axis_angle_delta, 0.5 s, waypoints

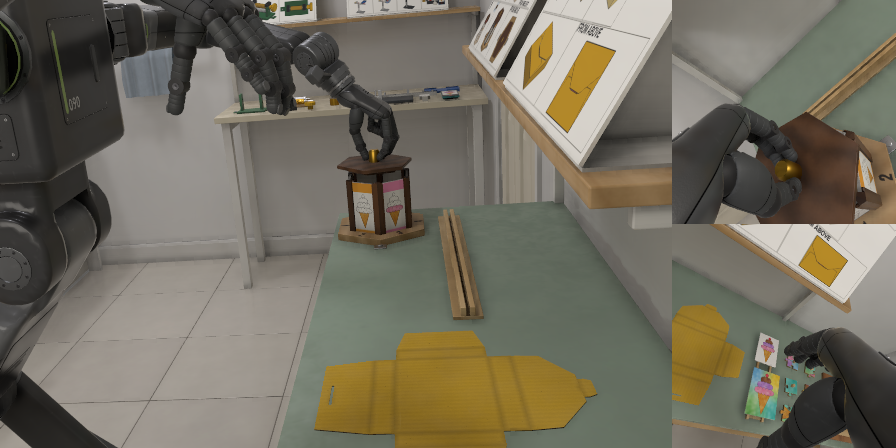R 359 -330 1163, 0 0 -100, 97 -26 0, 96, tips 15 -12 123, 21 106 124, 4 106 125, -13 107 122, -28 104 102. L 463 386 937, -2 0 -100, -99 13 2, 15, tips 15 -32 124, 23 -61 125, 6 -62 125, -10 -43 56, -22 -42 51. Camera 522 -1020 1259, -10 95 -31, 99 7 -9

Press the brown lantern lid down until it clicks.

right position: 0.0 0.0 0.0; rotation: 0.83 0.55 0.06 0.1
left position: 0.4 -0.8 -0.4; rotation: -0.01 0.00 1.00 11.8; gripper: 0.0; thumb: 0.0 -1.1 -0.3; index: -0.1 0.6 -0.2; middle: 0.0 0.8 -0.3; ring: 0.0 0.0 0.0; little: 0.1 0.0 0.0
